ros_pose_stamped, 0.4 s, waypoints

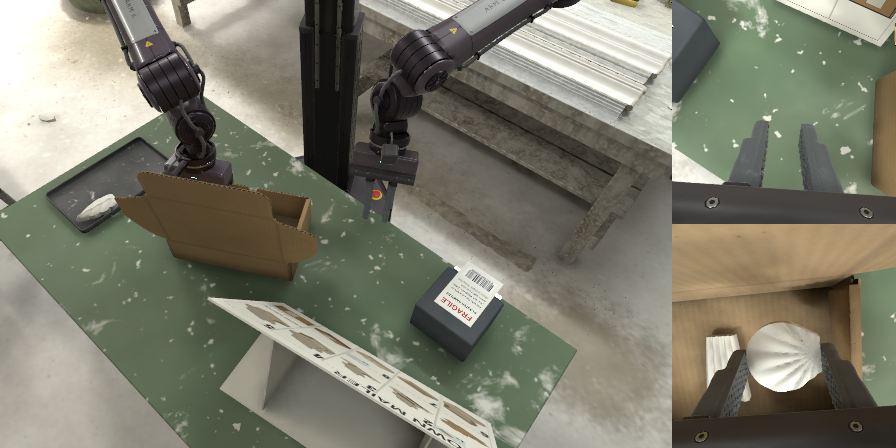R 597 -98 915, 19 0 -98, -1 -100 0, 56. L 563 228 971, 44 0 -90, -1 -100 0, 24. Base. Camera 1129 254 1690, -59 -10 -80, -21 98 3
right_pose: {position: {x: 0.5965, y: -0.0976, z: 0.9145}, orientation: {x: -0.996, y: 0.005, z: -0.094, w: 0.001}}
right_gripper: {position: 0.0564}
left_pose: {position: {x: 0.5634, y: 0.2276, z: 0.9714}, orientation: {x: 0.974, y: -0.002, z: 0.225, w: 0.002}}
left_gripper: {position: 0.0239}
base: {forward: 0.0000, left: 0.0000, turn_left: 0.000}

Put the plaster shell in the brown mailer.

right_pose: {position: {x: 0.5991, y: -0.0966, z: 0.8468}, orientation: {x: -0.995, y: 0.005, z: -0.096, w: 0.001}}
right_gripper: {position: 0.0498}
left_pose: {position: {x: 0.5638, y: 0.2276, z: 0.9712}, orientation: {x: 0.974, y: -0.002, z: 0.225, w: 0.001}}
base: {forward: 0.0000, left: -0.0001, turn_left: 0.000}
